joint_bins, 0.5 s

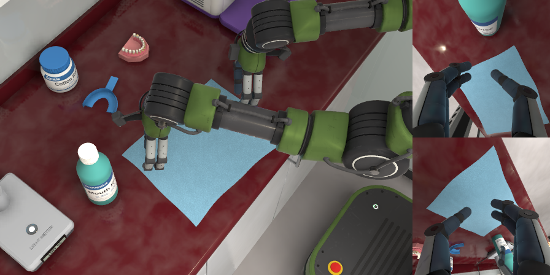R joints -44 33 54 -24 -76 -89, 528 210 112, -10 31 -95, -76 59 27, 35, tips 0 -27 145, 12 25 146, -12 25 146. L joints 24 19 77 23 -74 108, 591 445 117, 0 28 -96, 75 -64 -19, 34, tips 0 26 146, 12 -25 147, -12 -25 147. Torso joints 831. Camera 188 794 1104, 30 -40 -87, -79 -61 1

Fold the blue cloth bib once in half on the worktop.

119 121 137 101 152 55 71 128 128 128 128 128 128 128 128 128 142 117 141 141 147 192 69 128 128 128 128 128 128 128 128 128 128
